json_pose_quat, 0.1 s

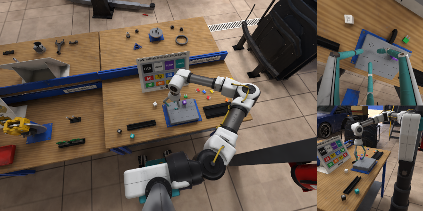R 467 -204 118, -1 -1 -100, -9 -100 1, 50, tips 0 -32 199, 27 16 200, -27 16 200. Base. Camera 35 -21 1135, 40 -7 -91, -18 -98 0
{"arm": {"position": [0.467, -0.204, 0.118], "rotation": [0.006, 0.999, -0.047, -0.003], "gripper": 0.050, "thumb": [0.000, -0.032, 0.199], "index": [0.027, 0.016, 0.200], "middle": [-0.027, 0.016, 0.200]}, "base": [0.000, 0.000, 0.000]}

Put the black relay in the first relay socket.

{"arm": {"position": [0.447, -0.125, 0.117], "rotation": [0.006, 0.995, -0.095, -0.004]}}
